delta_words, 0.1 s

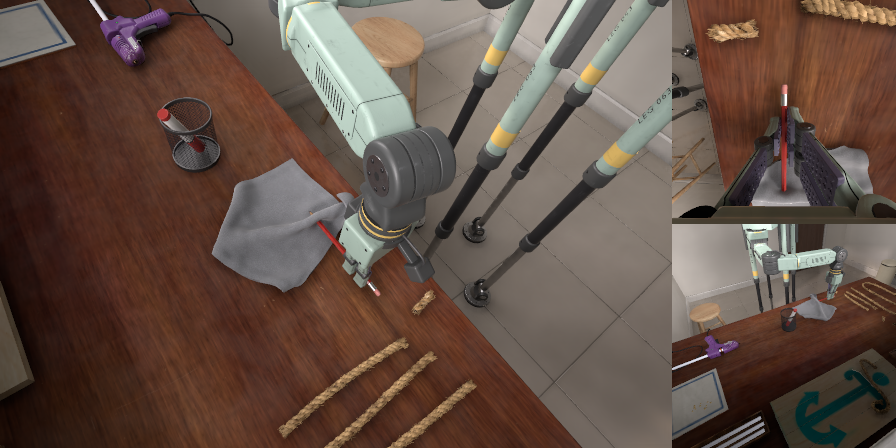R 90 534 265, -4 100 4, -77 0 -64, 6. Camera 1312, 8 84 54, 100 -10 0

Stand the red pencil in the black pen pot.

R up 7 tipaway 2 tipleft 2 close 6
